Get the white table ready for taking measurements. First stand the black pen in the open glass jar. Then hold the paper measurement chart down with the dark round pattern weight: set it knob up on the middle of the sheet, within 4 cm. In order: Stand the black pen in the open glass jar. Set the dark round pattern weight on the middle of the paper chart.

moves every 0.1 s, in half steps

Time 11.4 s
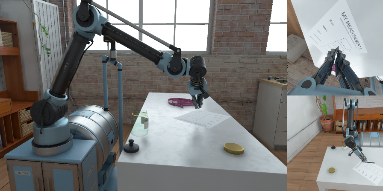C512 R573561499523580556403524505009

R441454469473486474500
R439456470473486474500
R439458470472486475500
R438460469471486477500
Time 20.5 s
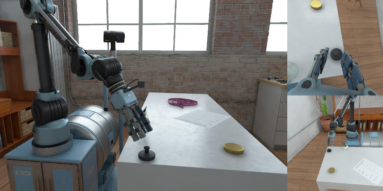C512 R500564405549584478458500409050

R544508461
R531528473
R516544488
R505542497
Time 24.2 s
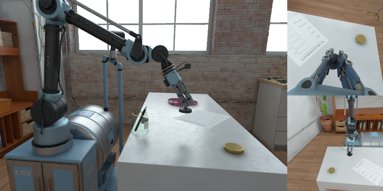C512 R553551465552585487477499403019

R568504595502490499500
R567506593502488499500
R567512593502488499500
R566518591502490499500
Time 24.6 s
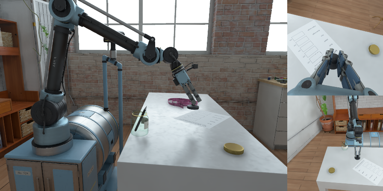C512 R566552484553584491484500401019

R566526591499490498500
R564532588499490498500
R561542582502490499500
R555552575502492499500
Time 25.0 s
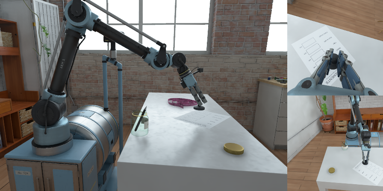C512 R581560504554584495491500400019

R543556558
R532554544500498500500
R518542524
R509530516
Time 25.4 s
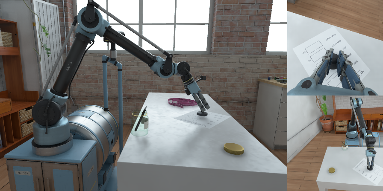C512 R589571513554584496493500400019

R501518506
R502512503
hold
hold
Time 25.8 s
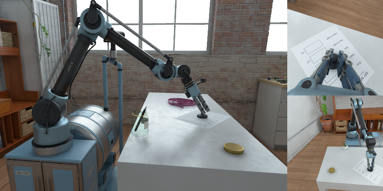C512 R589574514554584496493500400019

hold
hold
hold
R498498501
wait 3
R501500502500500500540
R501500502500500500540
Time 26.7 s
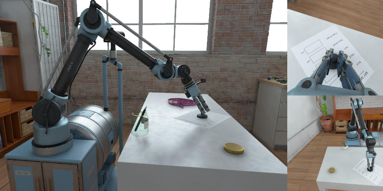C512 R589574514554584496493500400020

R499500503500500500540
R499500503500500500540
R499500503500500500540
R500500500500500500540
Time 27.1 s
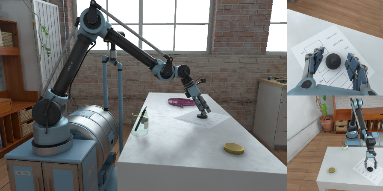C512 R589574514554584497493500400087

R500498500500500500533
hold
hold
hold
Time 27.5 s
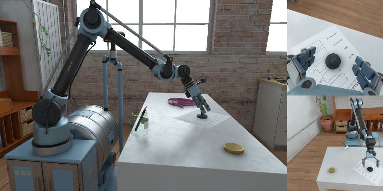C512 R589574514554584497493500400120

R499490503
R498474504
R490454503
R483438503
